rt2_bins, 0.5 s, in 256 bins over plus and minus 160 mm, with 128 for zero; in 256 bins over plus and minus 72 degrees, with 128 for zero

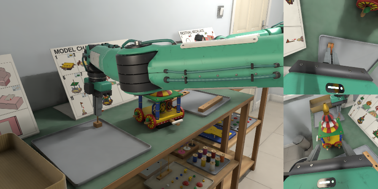R 580 -102 152, 25 80 -54, 95 -30 0, 75. L 775 210 61, 1 6 -100, -98 20 0, 4. Base. Camera 129 815 436, 56 -76 -33, -81 -59 0

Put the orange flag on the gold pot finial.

0 128 128 128 128 128 128 82 106 102 199 127 128 126 254 128 128 128
